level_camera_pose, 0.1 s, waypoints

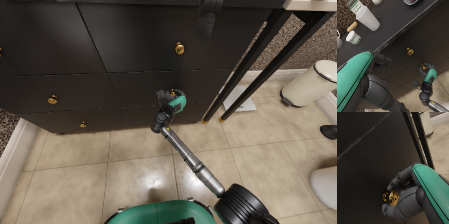R 60 492 398, -19 43 88, 98 0 21, 29, tips 15 19 125, 21 61 126, 4 64 126, -12 62 122, -28 65 109. L 35 67 198, 0 100 0, 12 0 -99, 96, tips 15 12 123, 21 -106 124, 4 -106 125, -13 -107 122, -28 -104 102. Base. Head -8 30. Camera 973, 6 86 50, 100 -7 0
R515623349481543588598500521029t500500500i500500500m500500500r500500500l500500500 L509517299500600500512500401096t500500500i500500500m500500500r500500500l500500500 B500500500 E500500

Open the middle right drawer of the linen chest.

R515623350481543588598500521027t500499500i500494499r500497500l501496500 E501500
